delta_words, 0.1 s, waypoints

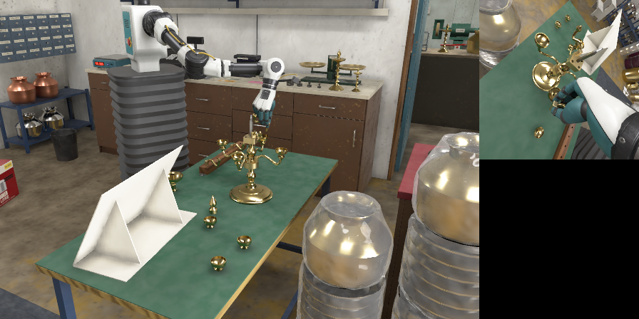R 111 477 1623, 5 95 31, -46 29 -84, 3, tips 18 40 124, 23 64 128, 4 51 124, -10 38 59, -21 38 54. Base. Camera 740, 0 37 93, 100 1 0

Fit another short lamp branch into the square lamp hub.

R left 29 up 24 near 68 tipnear 12 cw 25 close 3t501510497i499493499m501497498r500500500l501501501 B500500500
